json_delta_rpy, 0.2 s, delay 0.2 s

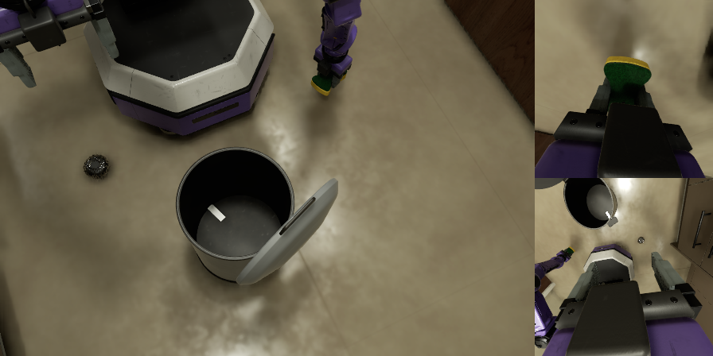R 462 -226 787, 0 0 -100, 0 -100 0, 94. L 271 348 105, -2 5 -100, -92 -39 0, 43. Camera 862 -158 1278, -30 17 -94, 42 91 3

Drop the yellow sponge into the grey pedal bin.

{"left": {"position": {"x": 23.6, "y": -27.3, "z": 31.5}, "grip": 0.43}}
